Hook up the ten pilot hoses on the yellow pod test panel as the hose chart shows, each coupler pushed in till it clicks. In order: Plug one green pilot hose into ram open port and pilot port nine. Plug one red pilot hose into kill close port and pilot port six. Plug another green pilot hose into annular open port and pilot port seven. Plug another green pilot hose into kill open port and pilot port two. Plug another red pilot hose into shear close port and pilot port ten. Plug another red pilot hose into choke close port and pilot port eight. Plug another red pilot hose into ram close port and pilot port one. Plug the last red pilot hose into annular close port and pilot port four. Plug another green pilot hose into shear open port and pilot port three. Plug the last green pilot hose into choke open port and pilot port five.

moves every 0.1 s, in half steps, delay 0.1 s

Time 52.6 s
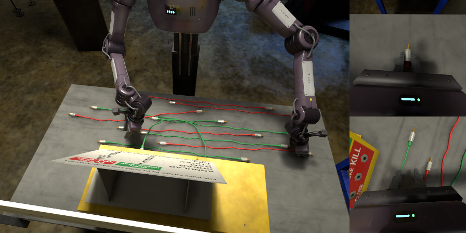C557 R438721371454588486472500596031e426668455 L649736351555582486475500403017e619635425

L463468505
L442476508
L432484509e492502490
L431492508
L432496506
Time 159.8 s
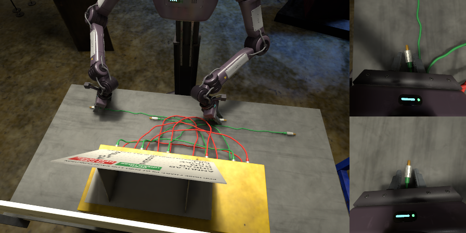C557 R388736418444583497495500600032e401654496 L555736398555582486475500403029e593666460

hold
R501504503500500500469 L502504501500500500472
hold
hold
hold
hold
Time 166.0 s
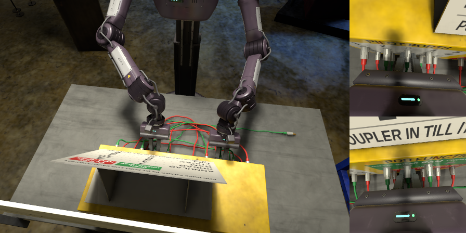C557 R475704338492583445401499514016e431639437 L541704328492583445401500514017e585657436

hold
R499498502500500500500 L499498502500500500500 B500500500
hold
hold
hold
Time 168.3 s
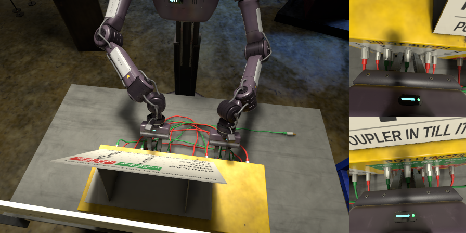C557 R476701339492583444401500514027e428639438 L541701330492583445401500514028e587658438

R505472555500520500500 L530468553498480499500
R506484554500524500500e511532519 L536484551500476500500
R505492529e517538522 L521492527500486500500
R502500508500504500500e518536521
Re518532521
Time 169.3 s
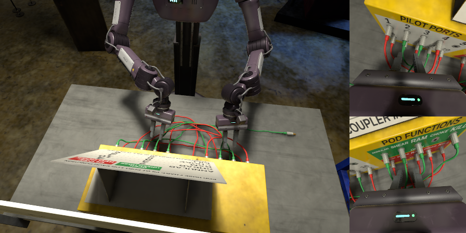C557 R478697358478583449408500539027e433658453 L556697347507583444401499488030e594663453

R508522569503534499500 L581530559503466499500
R506532561503534499500 L582540550503468499500
R506536558503534499500 L582542546503468499500e534494548
R504536557503532499500 L582542546502468501500
R504534557501532498500 L584538547502468501500
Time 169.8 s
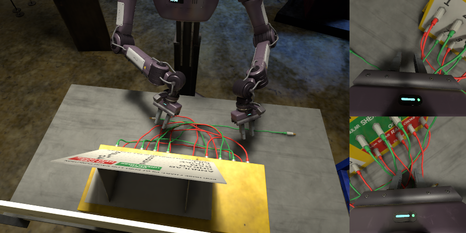C557 R480706375464584460425500566031e436662459 L579708360523584451410499457032e604662468

R505532555502532497500 L588534544503468499500
R504530553502532497500 L589530543504466500500
R503528552502532497500 L591526539503466502500
R504528550502532497500 L593522536503468502500
R503526547502532497500 L595520537503468502500
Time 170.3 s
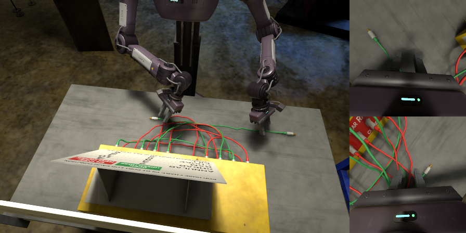C557 R482714387457586472446500584031e439665463 L602716370534586462425500434032e607661476

R503526547502532497500 L593518536502468501500
R504526545502532497500 L593518533502468501500e494506510
R503524540501530498500 L586514529502470501500e491508504
R501516529501522498500 L566510523502478501500e495504497
R499510521501514498500 L542504512502486501500e500498493
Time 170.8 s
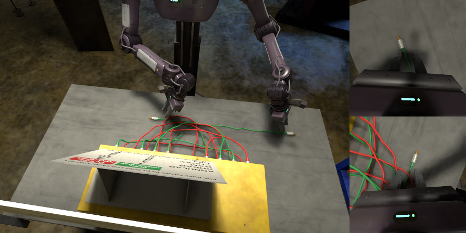C557 R483721399453587487473500596031e443668468 L627721378541587474448500415032e606662481

L517500506e500498493
R498500503 L502498504
hold
hold
hold
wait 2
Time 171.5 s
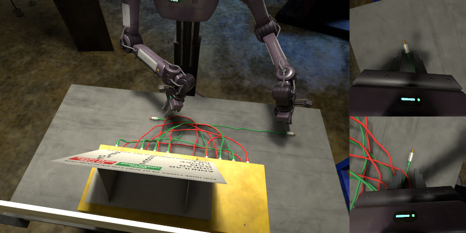C557 R483722400453588489477500597031e443669469 L631722379542588477451500413032e606662480

L498496503
hold
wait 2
R476508501498512506500 L504508498496488495500
R453518499497524512500 L510520495493476488500
R447532497499526513500 L516532494494474487500
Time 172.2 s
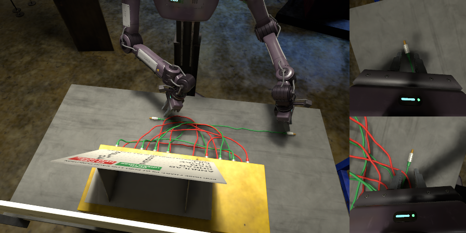C557 R481722400451587490480500598031e443668468 L631723379544587477454500411032e607661480

R452544500498520511500 L519542493495480490500
R466548502498510506500 L518544497497488493500
R478542505499504502500 L513538501
R490530505 L506528502
R495520504 L502516504
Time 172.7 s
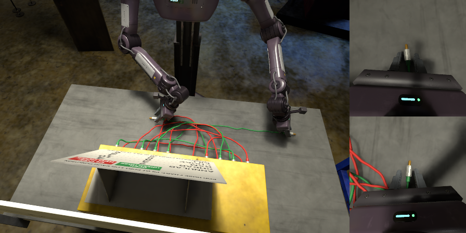C557 R471734400443582497495500600031e442667466 L636734377554583482469500405032e611658473

L501506503
hold
hold
R497506501500500500469 L501504503500500500469
hold
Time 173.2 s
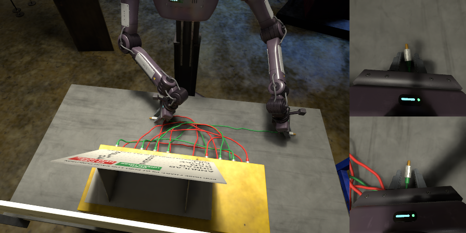C557 R470736400443582497495500600031e442667466 L636736377554582482469500405032e611658471

hold
hold
R499506502 L498504499
hold
hold
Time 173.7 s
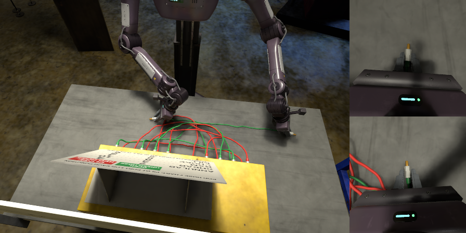C557 R470736400443582498496500600017e443667466 L637736378554582482469500405016e611658471

hold
R491484504501494498500 L482482503500506500500
R480462506501488498500 L465460503500512500500
R465448506498482499500 L441444510500520500500
R453450510498474499500 L418448517500526500500
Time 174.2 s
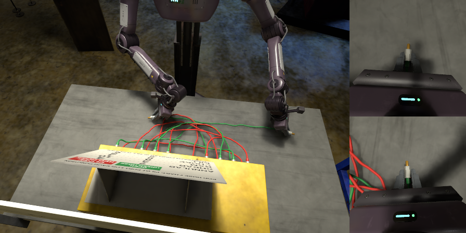C557 R468731400444583494489500599016e439668468 L632731377553582479463500407016e612658474

R445466512500470500500 L405464518500528500500
R439482511502470501500 L400482515500530500500
R436492507502472501500 L398494511500530500500
R436496507500472500500 L397496513500528500500e508492495
R437498510500472500500 L396496514502528501500e506494490
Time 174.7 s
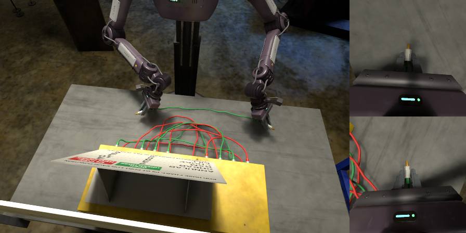C557 R452724402448583479462500593016e422665478 L605724381545582465439500421016e616654480

R436498511500472500500 L396496519500530500500e511490479
R439496511498470499500 L395494516499530502500e510488469
R444494509498470499500 L396496514499530502500e506490461
R454494506500468500500 L397494513500532500500
R466492505500468500500 L399490514500534500500
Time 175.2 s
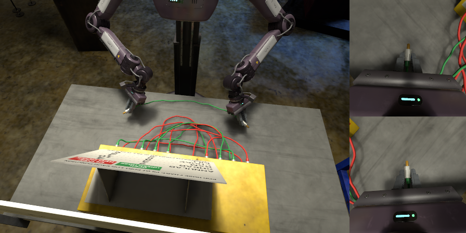C557 R435723405456583465438500578016e403655487 L576723385533582454419500441016e619651473

R489478498500466500500 L405478508500534500500
R509464489500466500500 L411464502501534503500
R525446476500466500500 L418448491501534503500
R537434464500468500500e515520502 L426436479500534500500
R543432451500470500500 L432432466500532500500
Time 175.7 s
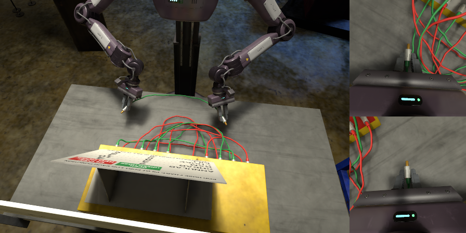C557 R436713401470583452416500554016e394645488 L551714385517582446404500470016e617651465

R545438441500470500500 L433438457500530500500
R541454429500472500500 L429456448500528500500
R537474424500472500500 L424474437500528500500
R533488419500474500500 L422488433499526502500
R526496415498478499500 L427494432499520502500e431512444
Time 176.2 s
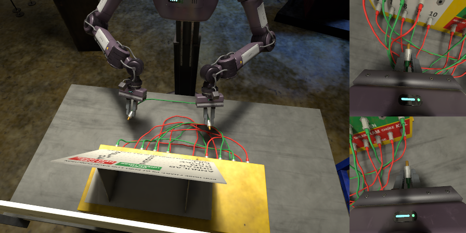C557 R447702382484583446404500529016e403653480 L531702370501583444400500498016e600663461

R518496409498482499500 L440496424499518502500
R510496407498486499500 L451498417499516502500
R502500404500490500500 L464500411500512500500
R497504408500492500500 L475504413500508500500
R496510436 L486510436
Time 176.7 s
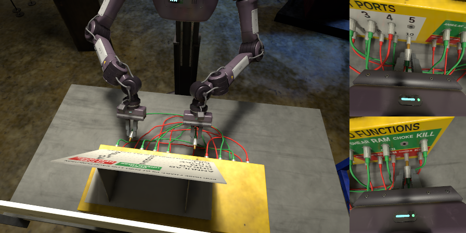C557 R450702353492583445401500514016e412649458 L516702345492583445401500514016e580661441

R495512466 L497514467
R495508492 L503508492
hold
L502498504
hold
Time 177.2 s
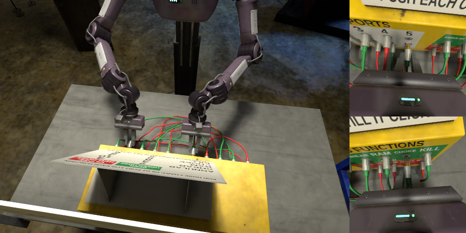C557 R449704349492583444401500514016e413648456 L515704340492583444401500514016e579660438

hold
hold
R503498502 L502500501
L503500502
hold
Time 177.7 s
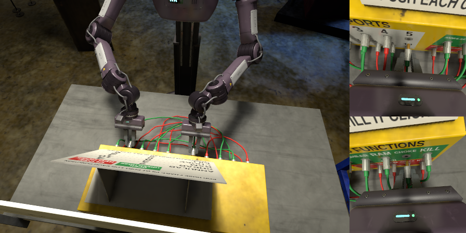C557 R449705348492583445401500514016e414648455 L515705340492583444401500514016e579660437

hold
hold
R501498491 L499498490
R498498480 L498496480
R498498477 L496496476
R496496476 L498496477
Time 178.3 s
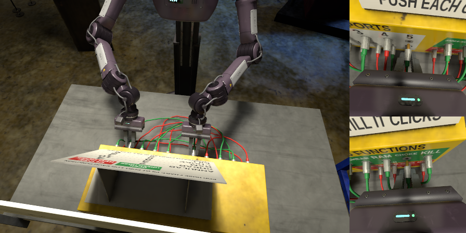C557 R449705345492583445401500514016e415647453 L515704337492583444401500514016e577658435

R496496476497500501500 L498496477
R496496469 L496494469497500501500
R496492469496500500500 L497494467
R497492465 L497492465493500503500e487490487
R497492467e510498492 L497492467
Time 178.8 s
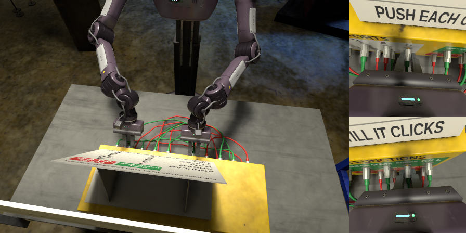C557 R449704341492583445401500513017e418645449 L514704333493583445401501515017e573656432

L498492477493498503500
R499494487 L500494488
R501498498496502500500 L501498498496498502500
R500498500 L502498501
R501498498
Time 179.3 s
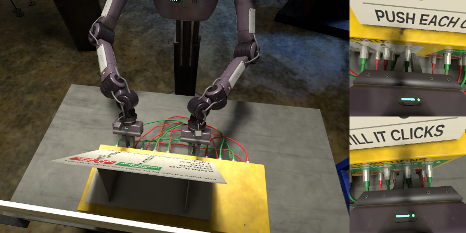C557 R449704341492583445401499513016e418646450 L514704333493583445401500514016e574657432

hold
hold
R501498503500500500500 L501498503500500500500 B500500500
hold
hold
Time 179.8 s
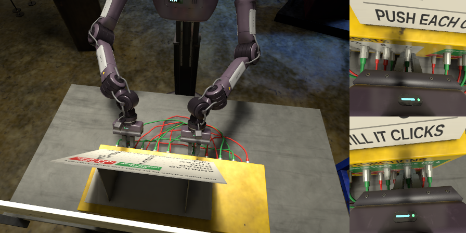C557 R449704341492583445401499513016e417647450 L514704333492583445401500514016e575657433

hold
R501498503 L501498503
hold
hold
hold
R501498503500500500511 L501498503500500500511
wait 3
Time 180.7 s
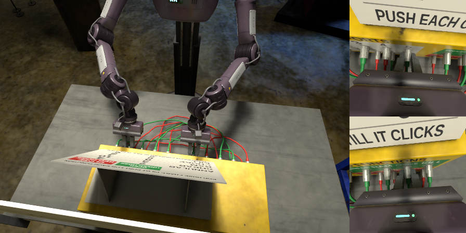C557 R449704341492583445401499513016e417647451 L514704333493583445401500514016e575657433

hold
hold
R501492506 L503492507
R504474517498500499500 L505474518497500501500
R506452532 L506454532
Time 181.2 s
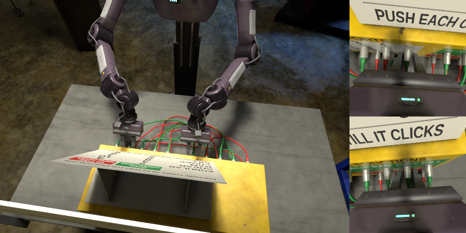C557 R449703342492583445401500514027e416647452 L514703334492583444401500514027e576658434

R507432549 L506434546
R505426563500500500533 L511426561502500501533
R491442577 L526440574
R478464590 L545462581
R463478595e464512560 L562478578
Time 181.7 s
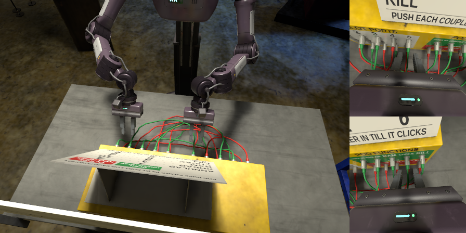C557 R449688356493582444401500513027e412649458 L518688347492582444401499514027e576664443

R455486590e461506565 L566488571
R459494571 L559496557
R470498547 L545498538
R485502524 L524500518
hold
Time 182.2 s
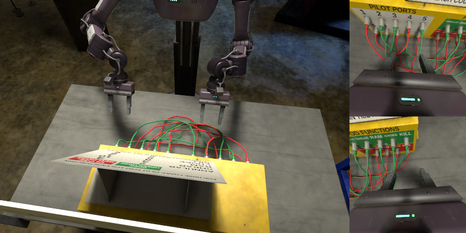C557 R438685377492582444401500513060e401649475 L534685364492582444401500514060e575672463

hold
hold
L502498504
hold
R501496506 L501498506
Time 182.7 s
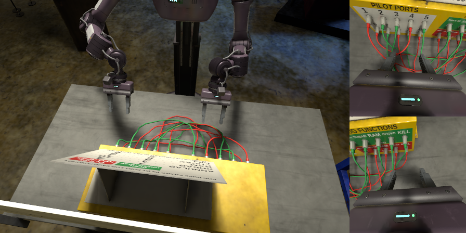C557 R438685377492583444401500513060e401649474 L534685364492583444401500514060e575672463

hold
L501498503
hold
hold
hold
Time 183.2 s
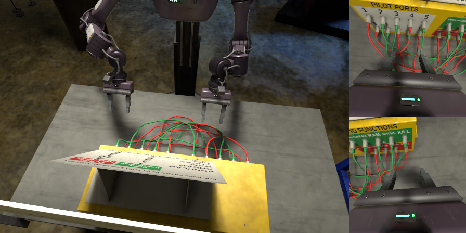C557 R438685377492583444401500513060e401649475 L534685364492583444401500514060e575672463

hold
hold
hold
hold
